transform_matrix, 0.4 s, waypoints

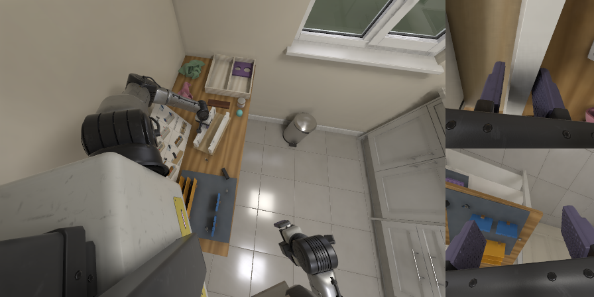R 357 -130 1190, 0 0 -100, 0 -100 0, 94. L 241 573 932, 0 0 -100, -73 68 0, 36. Base. Head 70 69. Camera 179 52 1807, 12 34 -93, 94 -34 0
right matrix: 1.000 0.000 0.000 0.357 0.000 -1.000 0.000 -0.130 0.000 0.000 -1.000 1.190; gripper: 0.094
left matrix: -0.683 -0.730 0.003 0.241 -0.730 0.683 0.004 0.573 -0.005 0.001 -1.000 0.932; gripper: 0.036
base: 0.000 0.000 0.000
head: 1.223 1.201

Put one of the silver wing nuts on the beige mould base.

left matrix: -0.750 -0.661 0.001 0.229 -0.661 0.750 -0.002 0.535 0.000 -0.002 -1.000 0.980; gripper: 0.050
